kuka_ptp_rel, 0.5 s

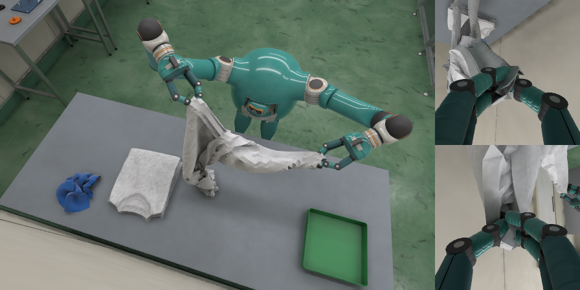R joints 136 66 -34 59 -76 95 81, 549 -193 645, 53 71 -47, -80 60 0, 0, tips 0 -7 146, 12 5 147, -12 6 147. L joints 109 85 -35 84 -58 79 73, 549 234 491, 46 -71 -53, 84 54 0, 0, tips 0 5 146, 12 -4 147, -12 -5 147. Torso joints 408. Base. Camera 961 -3 1218, -45 -13 -88, -28 96 1

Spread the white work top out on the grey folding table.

R: PTP_REL {A1 3.13, A2 -5.47, A3 -2.16, A4 -0.44, A5 -3.33, A6 -4.24, A7 4.53}
L: PTP_REL {A1 -12.84, A2 1.83, A3 -0.21, A4 11.97, A5 -0.03, A6 -12.45, A7 -1.74}
